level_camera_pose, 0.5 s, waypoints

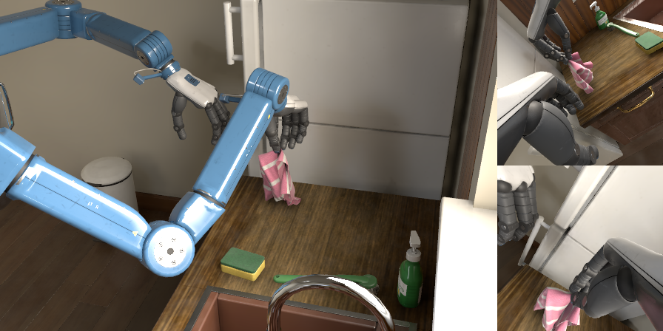R 44 808 1450, 3 99 10, 30 -11 95, 0, tips 19 53 176, 31 70 178, 5 69 177, -18 70 173, -39 73 155. L -178 830 1552, -1 100 0, -95 0 31, 80, tips 21 -16 176, 29 -117 178, 6 -117 178, -17 -118 173, -39 -120 155. Camera 1001, -2 52 86, 100 4 0
R511702612503599510530489595000t500500500i500500500m500500500r500500500l500500500 L455708638499600500405500531080t500500500i500500500m500500500r500500500l500500500

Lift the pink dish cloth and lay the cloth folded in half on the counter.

Rt503511496i498493498m500498499 L455708638499600500405500531081t499500500
